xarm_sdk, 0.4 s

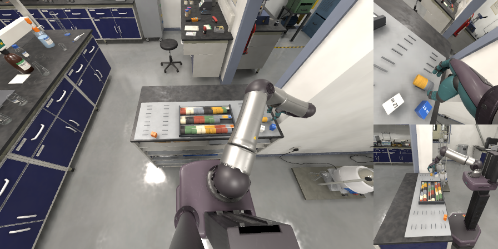R 486 -458 81, 0 0 -100, 100 -4 0, 49, tips 15 15 124, 24 79 126, 7 79 125, -10 40 66, -21 39 60. Base. Camera 10 149 797, 51 -2 -86, -4 -100 0
arm.set_servo_cartesian([486.1, -458.1, 80.6, -180.0, 0.1, 87.8])
arm.set_gripper_position(437)
arm.move_thumb(15.3, 14.7, 124.5)
arm.move_index(23.9, 79.1, 125.8)
arm.move_middle(6.7, 79.0, 125.4)
arm.move_ring(-9.8, 39.7, 65.5)
arm.move_little(-21.3, 38.6, 59.5)
base.move(0.0, 0.0, 0.0)

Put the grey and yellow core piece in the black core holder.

arm.set_servo_cartesian([486.4, -448.9, 62.8, -179.9, 0.0, 89.4])
arm.set_gripper_position(387)
arm.move_thumb(15.4, 19.9, 123.9)
arm.move_index(23.9, 75.9, 125.2)
arm.move_middle(6.6, 76.1, 124.8)
arm.move_ring(-9.8, 39.9, 64.8)
arm.move_little(-21.1, 38.6, 59.6)
